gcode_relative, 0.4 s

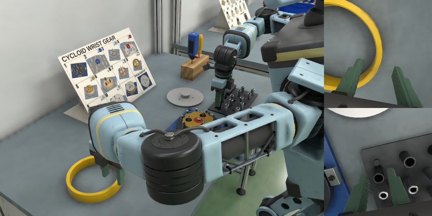R 379 -153 43, 0 0 -100, 0 -100 0, 29. L 459 431 66, 0 0 -100, -100 0 0, 47. Base. Camera 12 855 688, 46 -70 -54, -84 -54 0

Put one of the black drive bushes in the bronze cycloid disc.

T1 G91 G1 X0.1 Y0.1 Z3.4 A0.0 B0.0 C0.0 S0.0
